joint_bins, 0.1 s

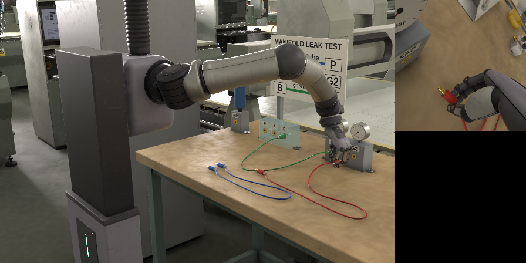R joints 113 47 38 83 94 70 -55, 519 -325 51, 1 29 -96, -8 -95 -29, 7, tips 12 28 104, 20 49 105, 5 48 105, -8 37 47. Torso joints 779. Base. Camera -619 -1169 569, 57 77 -29, 80 -60 -4

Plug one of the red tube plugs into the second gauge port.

123 122 131 115 133 129 122 0 128 129 128 128 128 128 128 127 128 128 128 128 128 128 128 128
